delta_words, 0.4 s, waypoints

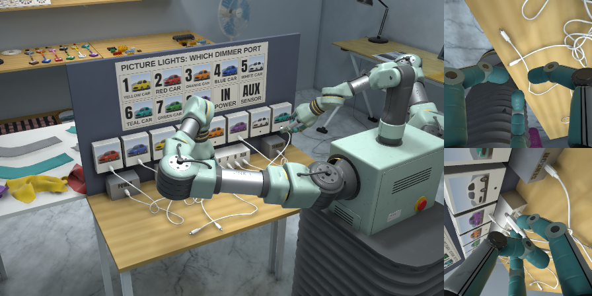R 255 752 1580, -61 71 35, 26 60 -75, 19, tips 0 29 102, 8 2 146, -16 6 151. L -70 742 1181, -1 100 2, -54 -2 84, 28, tips 0 22 132, 19 -11 133, -18 -11 133. Base. Camera 924, 0 47 88, 100 0 0

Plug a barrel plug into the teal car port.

R right 6 down 5 away 9 tipaway 1 cw 1 tipright 1 close 15t500500499i492499497m508498497 L left 11 down 13 near 16 tipnear 1 ccw 5 tipright 1 open 1t500500500i500500499m500500500 B500500500
